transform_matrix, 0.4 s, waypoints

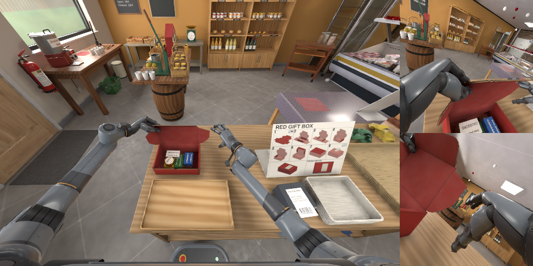R 653 -101 948, 65 36 -67, 58 33 74, 96, tips 17 -12 122, 29 106 123, 6 107 125, -18 107 121. L 641 218 1029, 4 -84 -54, -99 3 -11, 0, tips 17 -38 123, 24 -51 124, 6 -51 124, -13 -51 121. Base. Head 0 46. Camera 130 -1 1522, 70 0 -72, 0 -100 0
right matrix: -0.495 0.581 0.646 0.653 0.869 0.335 0.364 -0.101 -0.004 0.741 -0.671 0.948; gripper: 0.096; thumb: 0.017 -0.012 0.122; index: 0.029 0.106 0.123; middle: 0.006 0.107 0.125; ring: -0.018 0.107 0.121
left matrix: -0.109 -0.993 0.038 0.641 -0.539 0.027 -0.842 0.218 0.835 -0.112 -0.538 1.029; gripper: 0.000; thumb: 0.017 -0.038 0.123; index: 0.024 -0.051 0.124; middle: 0.006 -0.051 0.124; ring: -0.013 -0.051 0.121
base: 0.000 0.000 0.000
head: -0.001 0.801

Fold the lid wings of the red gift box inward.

right matrix: -0.499 0.580 0.643 0.645 0.866 0.337 0.368 -0.095 -0.003 0.741 -0.671 0.948; thumb: 0.017 -0.013 0.122; index: 0.029 0.106 0.124
left matrix: -0.107 -0.994 0.036 0.641 -0.540 0.027 -0.841 0.219 0.835 -0.110 -0.540 1.028; thumb: 0.023 -0.074 0.103; index: 0.022 -0.029 0.112; middle: 0.006 -0.040 0.118; ring: -0.012 -0.045 0.118
